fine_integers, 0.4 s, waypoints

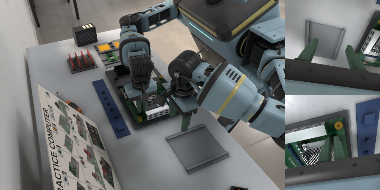R 485 106 59, 0 -1 -100, 100 0 0, 8. L 432 292 153, 1 0 -100, 1 -100 0, 67. Base. Camera 739 734 732, -29 -69 -66, -92 40 -2
48458,10650,5935,22201,22165,-44,824,43228,29246,15333,31414,91,84,6657,0,0,0

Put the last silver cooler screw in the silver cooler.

48510,10683,5599,22199,22168,-55,599,43222,29250,15330,31413,92,82,6657,-9,-5,0
